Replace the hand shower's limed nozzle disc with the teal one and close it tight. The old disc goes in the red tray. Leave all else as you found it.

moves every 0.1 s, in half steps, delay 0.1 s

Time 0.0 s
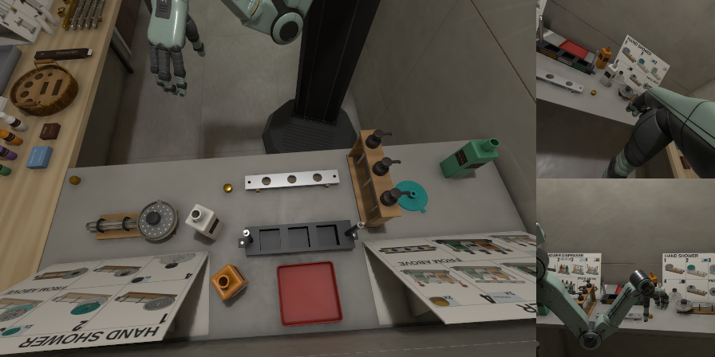C568 R445614376500600500471500404116t519487648i527625649m505626650r484626645e505618427

hold
B503500496
B511500485
B522499471
B532499459
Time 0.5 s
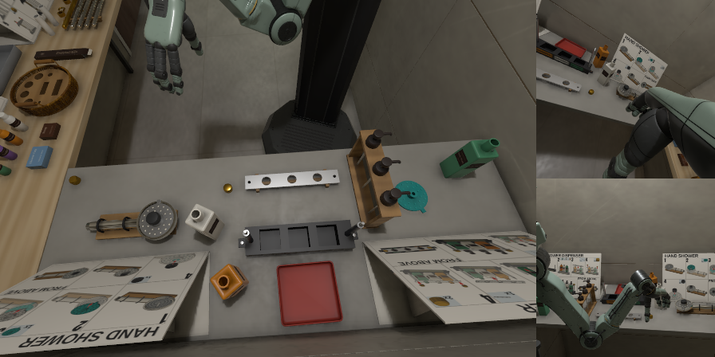C568 R440613378500600500466500406116t519487648i527625649m505626650r484626645e502618425

R495504496 B538498452
R497502500 B542498446
B542498446
B539498449
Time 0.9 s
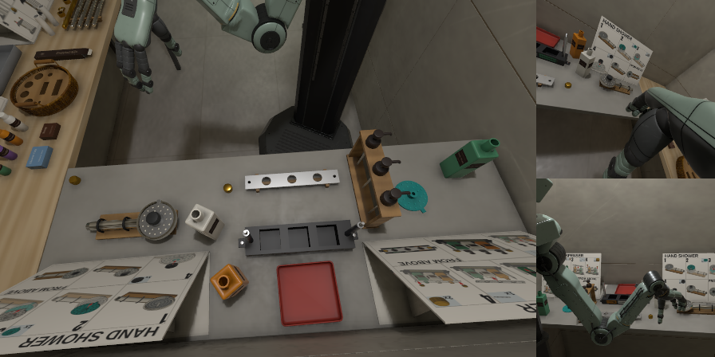C568 R419614380500600500450500413116t519487648i527625649m505626650r484626645e491618417

B534499456
B525499469
B515500481
R504498502
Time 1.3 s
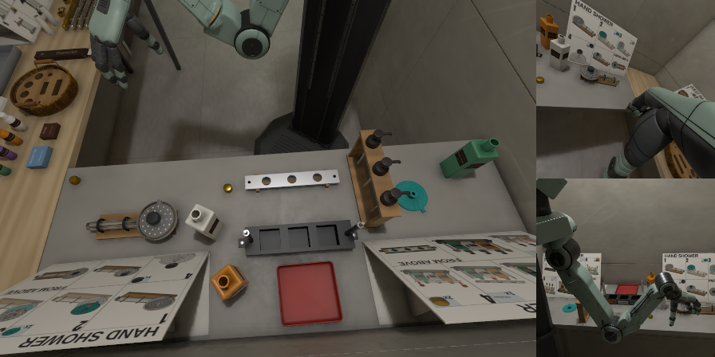C568 R409614382500600500443500418116t519487648i527625649m505626650r484626645e483618412

R506496501
R503498500
hold
hold
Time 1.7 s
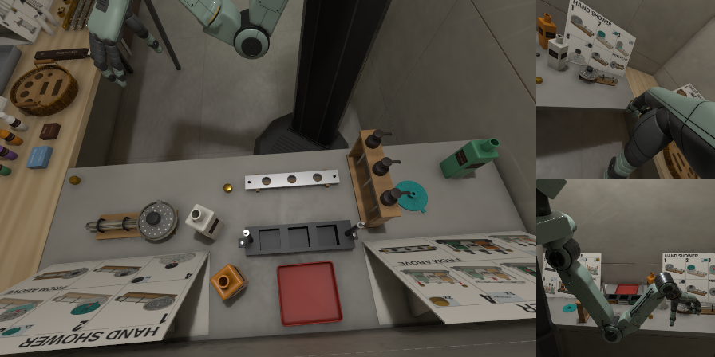C568 R410614383500600500443500418116t519487648i527625649m505626650r484626645e483618412

hold
hold
hold
hold
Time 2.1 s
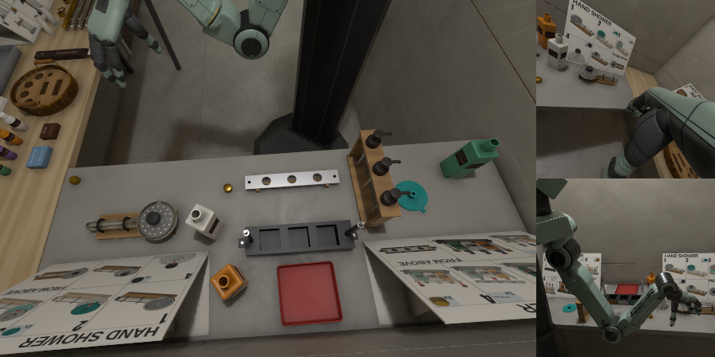C568 R410614383500600500443500418116t519487648i527625649m505626650r484626645e483618412

Ri501500500m501500500r500482501
Ri503500500m502500500r500449490
Rm502500500r502428457
Rm502500500r503447439
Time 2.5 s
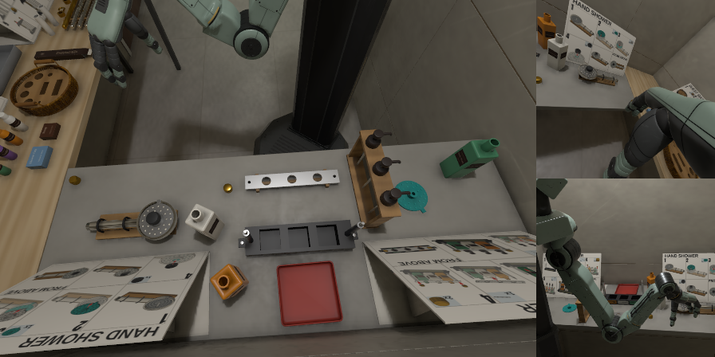C568 R410614383500600500443500418116t519487648i530625649m507626650r484569630e483618412

Rr502479450
Rr501498477
hold
R500500497t500501500i500496501m500499500
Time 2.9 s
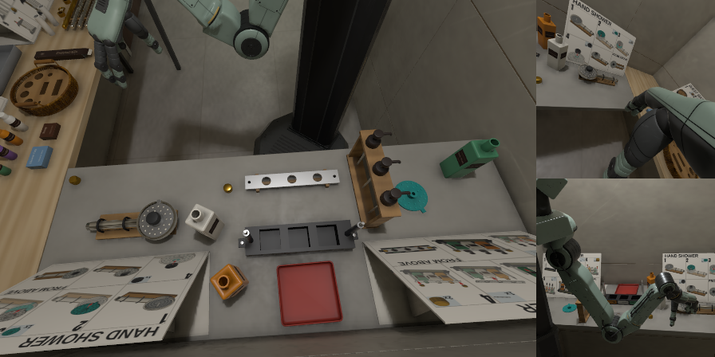C568 R410614382500600500443500418116t520487647i530625649m508626650r487548580e483618412

R502500479500504503500t500504501i500493501m500496500
R506502454499510506500t500507501i501491500m500492500
R511504433494516512500t500509501i501491500m500490500
R513504419490518520500t500510500i500491500m500490500
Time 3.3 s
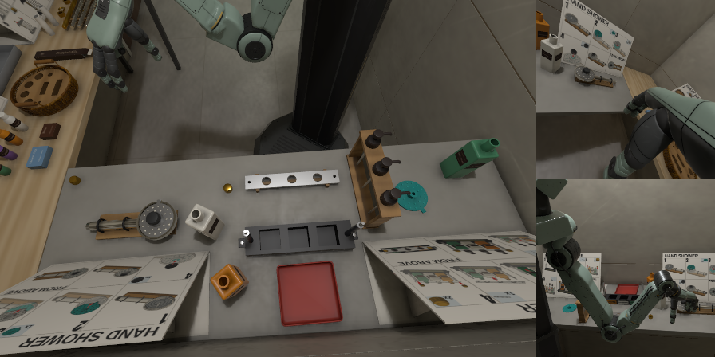C568 R411614373496600498437496422102t520495649i531614650m508618650r487548580e487620409

R516506415486518525500t500510500i500490500m500490500
R515508418483516527500t500511500i500489500m500489500
R516510415480516524500t500511500i500489500m500489500
R514512409478516518500t500511500i500490500m500489500
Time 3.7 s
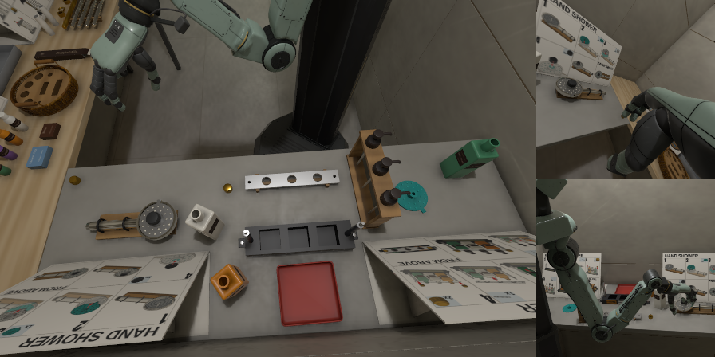C568 R413616354477597489430476433075t520508649i531600650m508604650r487548580e504625406

R512514403481516508500t500510500i500495500m500494500
R511518401486516500500t500503500i500497500m500495500
R510518400486518498500t500503500m500496500
R510518400488518497500t500501500i500498500m500499500
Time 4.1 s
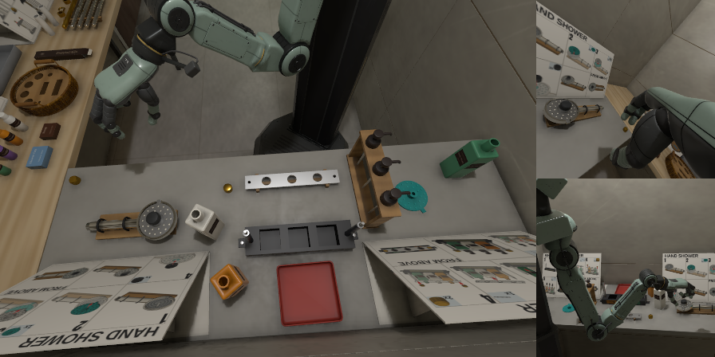C568 R415619333473595481423468446060t520516649i531594650m508595650r487548580e509626402

R511520399490516493500t500509499i500494499m500496499r500500497
R510524400492516489500t500501500i500499500m500499500r500500499
R507524404501518484500i500502500
R505526410509518479500r500500501
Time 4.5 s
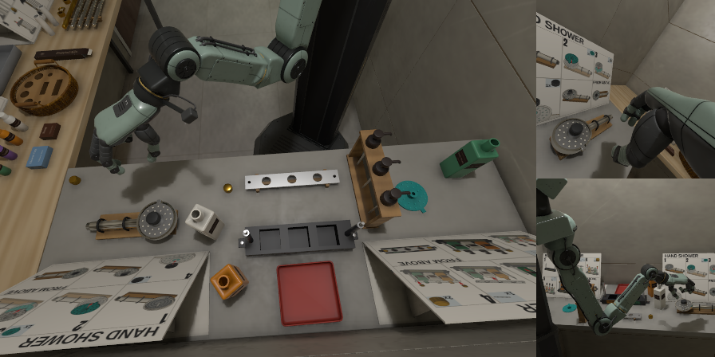C568 R418625308481597483412475459056t520519649i531593650m508594650r487548579e505623391

R503528419514516475500t500499500r500500501
R504530426517514476500
R504538430518518480500
R503548436516520484500
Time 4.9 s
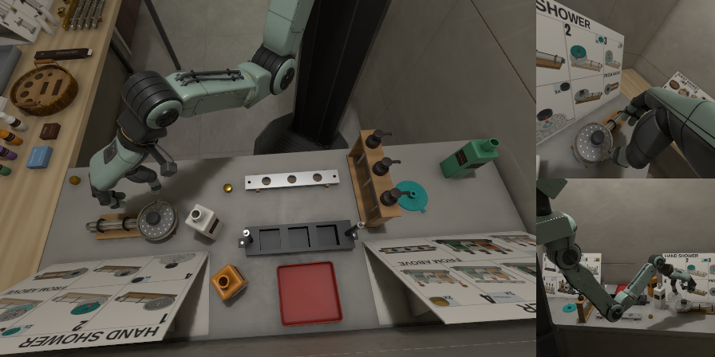C568 R419634293497600497405496470057t520519649i531594650m508594650r487548580e496614373

R503550456510516490500
R502546482505510497500
R500530497500506500500
hold
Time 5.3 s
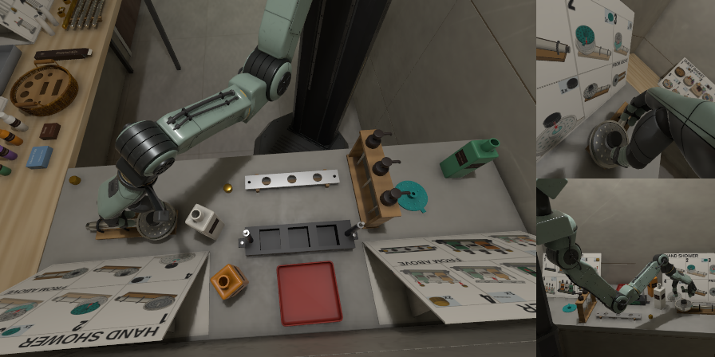C568 R419642289500600501403500477056t520519649i531594650m508594650r487548580e494611367

hold
R500500500
hold
hold
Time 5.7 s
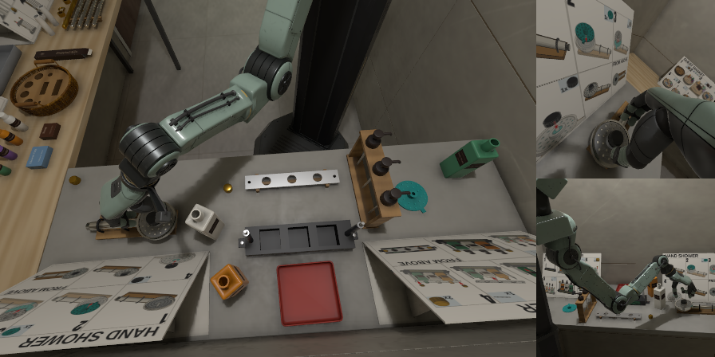C568 R419642289500600500403500477056t520519649i531594650m508594650r487548580e495611367

R497512502
R494526502t500502500i500498500m500498500
R496528501t500503500i500499500m500499500
R499524498t500510499i500495500m500495499r500500498
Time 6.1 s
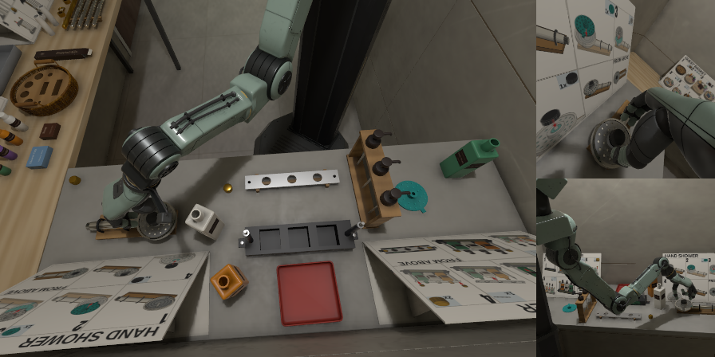C568 R419646289500600500403500477054t520520649i531593650m508593650r487548580e495611368

R500522500t500502500i500498500m500497500r500501500
R501520502t500503500i500498500m500498500r500501500
Rt501513498i499493499m500494499r500500498
R500502500t500501500i500499500m500499500r500499500
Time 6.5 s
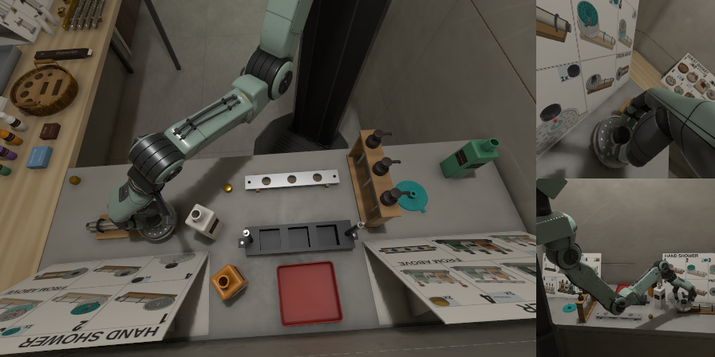C568 R419650289500600500403500477037t520531648i530586649m508586649r487549578e495612369

Rt499496500
Rt499495501i500499501m500499501r500500502
Ri500496500m500496500
Rt500499500i500495500m500495500
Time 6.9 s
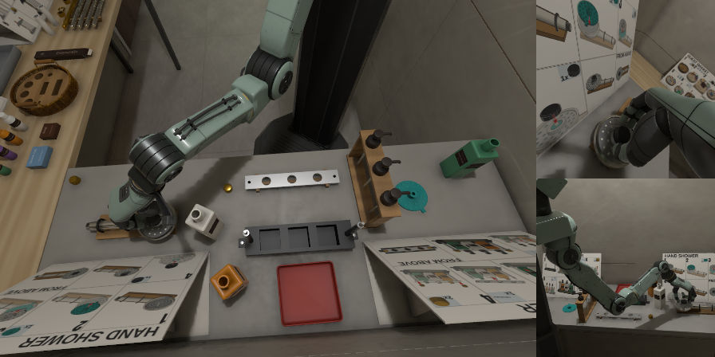C568 R419650289500600500403500477041t519525649i530585650m508585650r487548580e495612369

Ri500494500m500495500
Ri500495500m500495500
Ri500495500m500495500
Ri500495500m500495500
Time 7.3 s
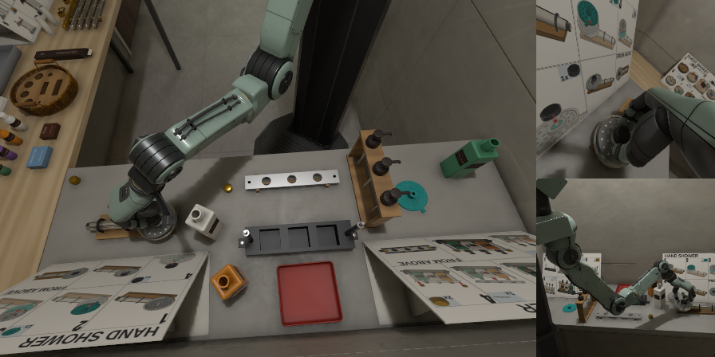C568 R419650289500600500403500477036t519525648i530579650m508580650r487548580e495612369

Ri500495500m501500500
Rt500501501i500499500m500499500
Rt501510499i499496498m500495498r500500498
Rt502522495i499490496m499489496r500500496
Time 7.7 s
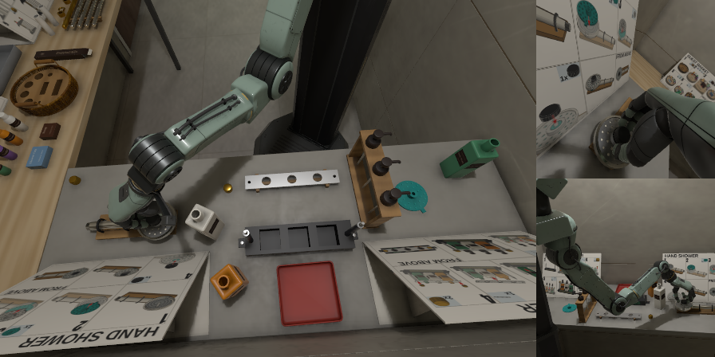C568 R418650289500600500403500477031t520527649i531577650m508578650r487548579e495612369

Rt503532490i498484494m499484493
Rt503530490i498483495m499484493r500500496
Rt503532489i497481494m499482493r500500497
Rt503531489r500500497
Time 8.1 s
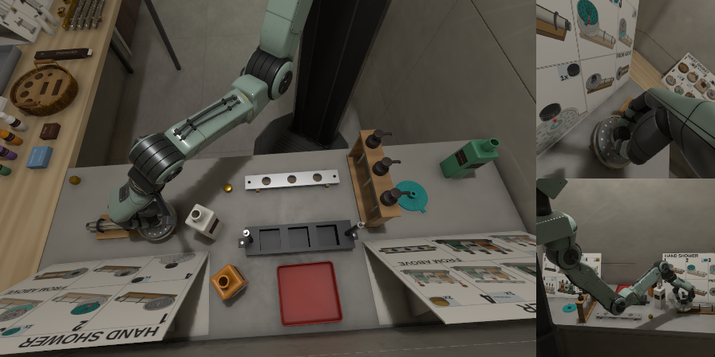C568 R418650289500600500403500477024t520532648i531575650m507576650r487549574e495612369

Rr500501497
Rr500501497
Rt503532489i497479493m500483493r500501497
hold
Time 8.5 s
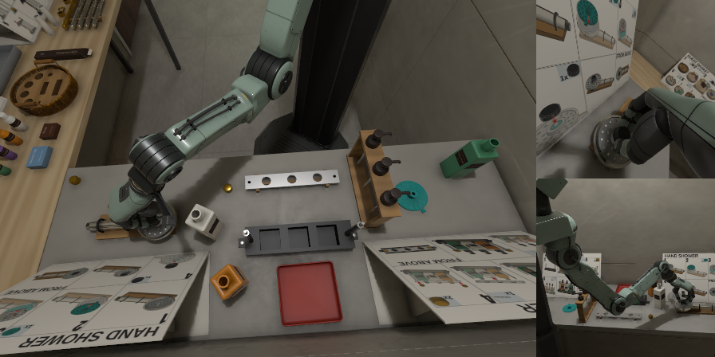C568 R418650289500600500403500477022t520533648i532575650m507574650r487550570e495612369

R502498499500490500500m500482492r500501498
R502500499500476500500
R502500499500466500500t504534488r500501498
R500500497500464500500
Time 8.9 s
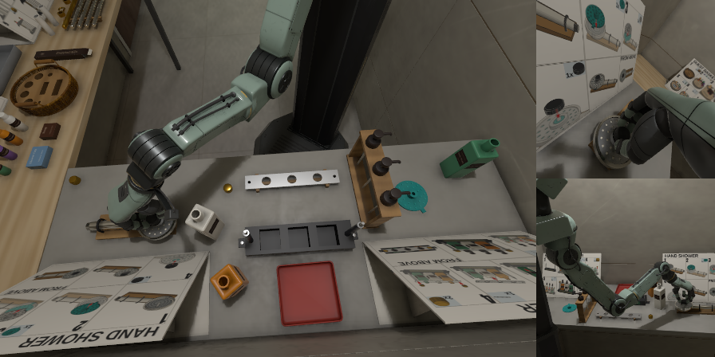C568 R418650289500600500407500462023t519532648i532574650m508575650r487551568e495613371

R500500497500456500500
R502500499500444500500
R502500499500436500500
R502500499499434498500
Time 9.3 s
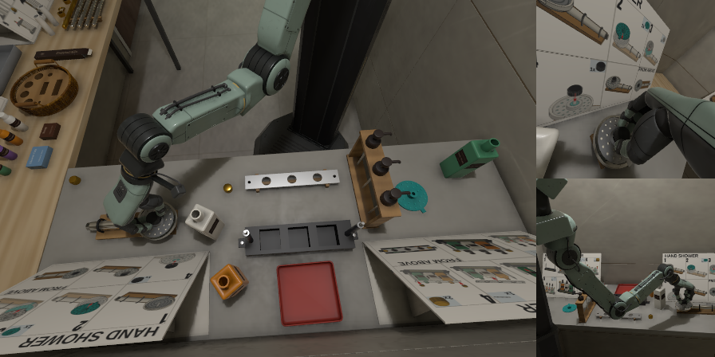C568 R418650289500600501430500429023t519532648i532574650m508575650r487551567e492614375

R502500499499434498500
R502500499500434500500
R502500499500432500500t506535487r500501500
R502500499499430498500
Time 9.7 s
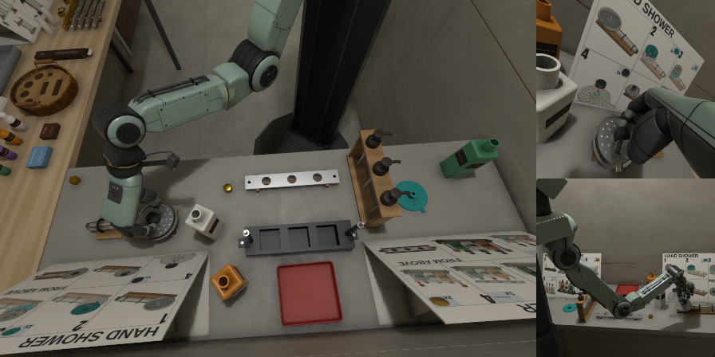C568 R419650289500600501474501403023t519532648i532574650m508574650r487551567e484610375

R502500499499430498500
R502500499500428500500
R502498499500442500500
R502498499499472498500
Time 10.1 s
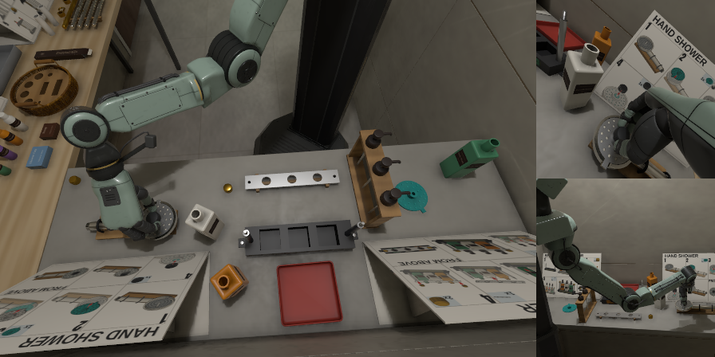C568 R419650289500600500524500403023t520531648i532573650m508573650r487552567e473601371

hold
hold
R503498493t503527492i497485495m499487494
R501498484t501510498i499495498m500496498
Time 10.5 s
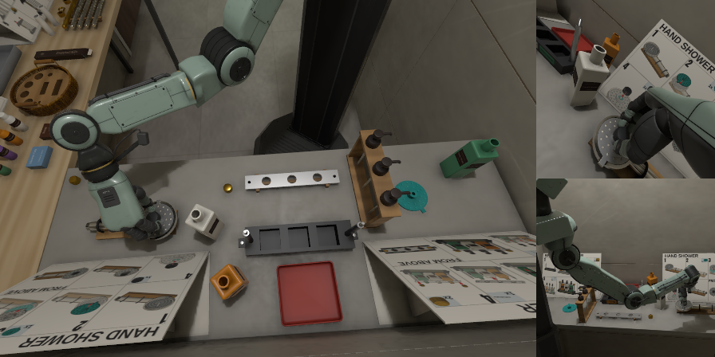C568 R419650288501600500527500404024t520529649i532572650m508572650r487552567e472600370

R490498473t500501500i500501500m500501500
R478500459t500502499
R484500450t498505499i500503501m500504501
R506502449t500508499i500503501
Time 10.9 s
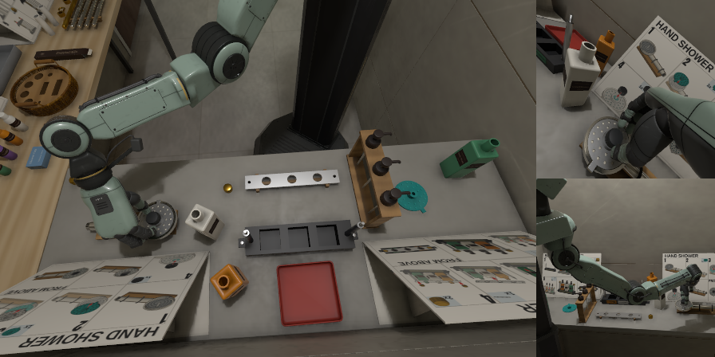C568 R415650282501600500527500404034t517521649i532574650m508574650r487552567e468593365

R530500464t504506499i500504500m500504500
R547500483t506503499i500509500m500508500r500498503
R549500510t508498500i500511500m500511500r500497507
R538504532t507493501i499508500r500497508
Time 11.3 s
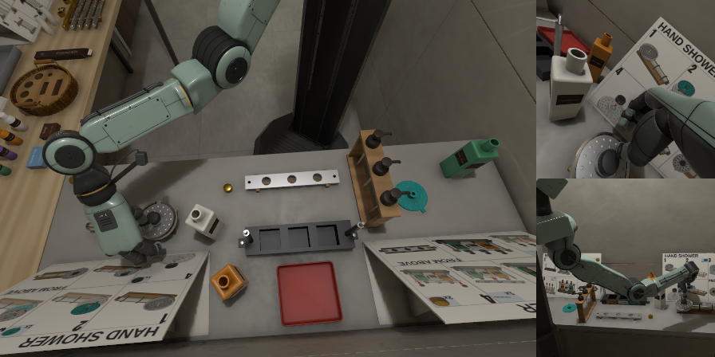C568 R423649277500600500528500404033t518531647i532583650m508582650r487550571e473597364

R514504544t505491502r500499507
R491504546t501491502r500500505
R470502534t498492501
R456502517t496495500r500500502
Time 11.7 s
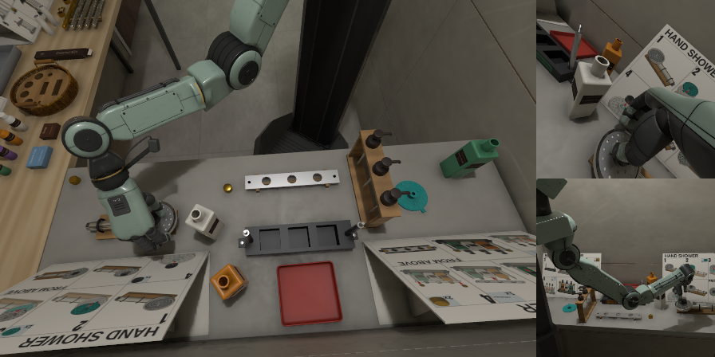C568 R422650286500600499527499404048t524520649i531587650m508586650r487549579e475602369

R455500493t496498500
R463498472t495501500
R484498460t496503500
R506498457t496506499
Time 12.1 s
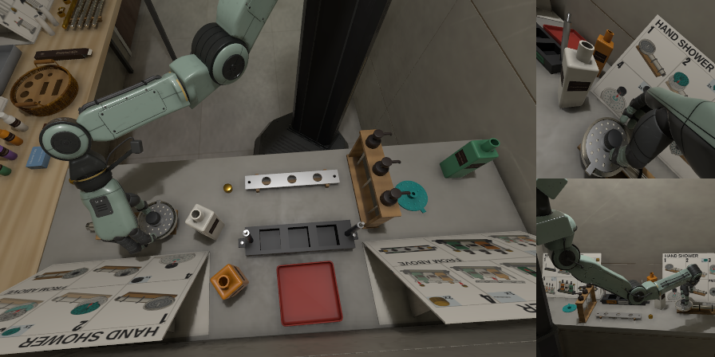C568 R416650282501600500527500404052t519516649i531587650m508586650r487549579e468593365

R530498466t499508499
R547498483t503509499
R550500508t508508500
R542504531t512503501
